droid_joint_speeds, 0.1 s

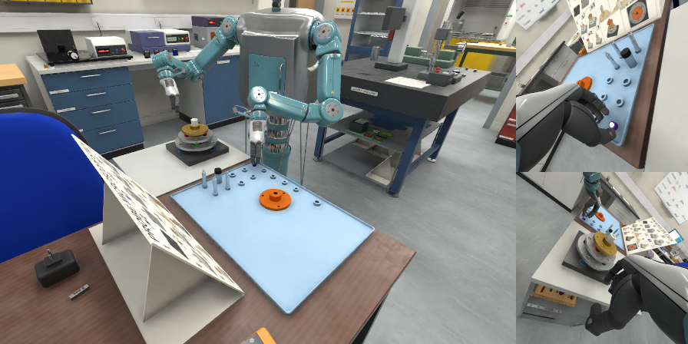R joints 26 43 -11 110 70 -82 -32, 461 -260 114, 0 1 -100, 53 85 0, 30, tips 16 16 107, 16 78 108, 6 44 74. L joints 36 25 -49 110 -2 -107 85, 478 189 40, 0 1 -100, -76 -66 0, 27, tips 15 -26 125, 23 -68 125, 7 -68 125. Torso joints 267. Base. Camera 1172 682 514, -70 -48 -53, -58 81 3

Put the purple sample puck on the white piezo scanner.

[0.00, 0.00, 0.00, 0.00, 0.00, 0.00, 0.00, 0.69, 0.000, 0.000, 0.000, 0.000, 0.000, 0.000, 0.000, 0.000, 0.000, -0.03, -0.02, -0.02, -0.10, -0.04, 0.10, 0.03, 0.72, 0.000, 0.000, 0.000, 0.000, 0.000, 0.000, 0.000, 0.000, 0.000, 0.000, 0.000, 0.000, 0.00]
